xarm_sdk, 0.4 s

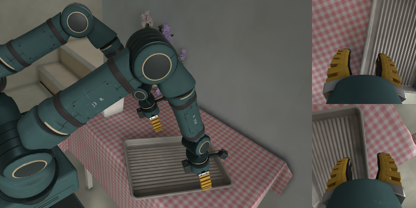R 527 -421 106, 28 -16 -95, -49 -87 1, 57. L 593 -114 115, 35 -20 -92, -49 -87 0, 57. Camera -12 -640 779, 61 55 -57, 72 -69 11
right.set_servo_cartesian([527.1, -421.4, 105.9, 179.7, -18.6, -29.2])
right.set_gripper_position(553)
left.set_servo_cartesian([593.4, -114.0, 115.4, 179.7, -23.5, -29.1])
left.set_gripper_position(552)

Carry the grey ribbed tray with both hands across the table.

right.set_servo_cartesian([527.1, -421.4, 87.4, 179.7, -19.7, -30.7])
right.set_gripper_position(535)
left.set_servo_cartesian([592.7, -119.9, 88.6, 180.0, -25.0, -30.7])
left.set_gripper_position(534)
